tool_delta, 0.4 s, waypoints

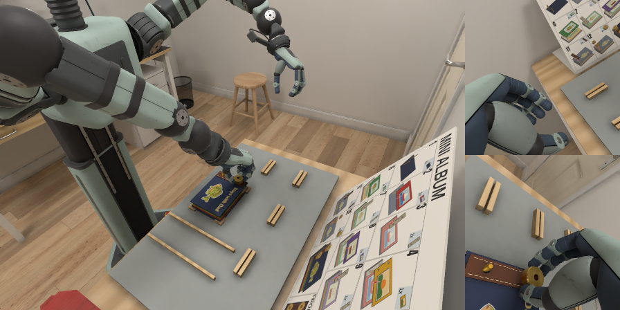R -22 478 491, -1 100 0, 89 1 46, 18, tips 12 22 104, 20 52 105, 5 53 105, -8 36 47. L 121 341 686, -23 91 -35, -83 0 56, 30, tips 13 -18 104, 18 -61 105, 3 -61 105, -11 -61 102. Base. Camera 534, -5 63 77, 100 8 0

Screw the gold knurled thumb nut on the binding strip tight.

R499501501500500590485t503513496i498491497m500494497r500500500 L500500500500500500501t500500500i500500500m500500500r500500500 B500500500
